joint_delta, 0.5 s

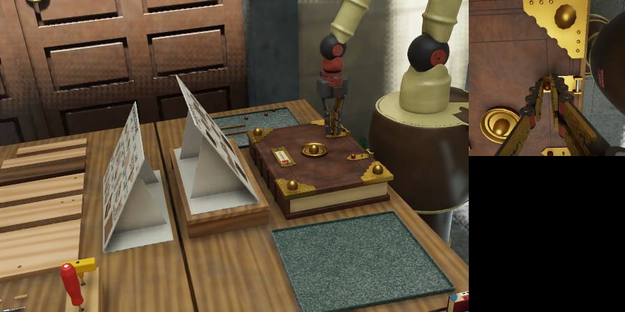R joints 13 -14 40 123 0 30 -91, 352 -73 974, 0 0 -100, -98 21 0, 11. Torso joints 259. Base. Camera 1263 1250 1720, -34 -82 -46, -91 42 -7

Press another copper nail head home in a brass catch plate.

R499506507499500489501489 B500500500
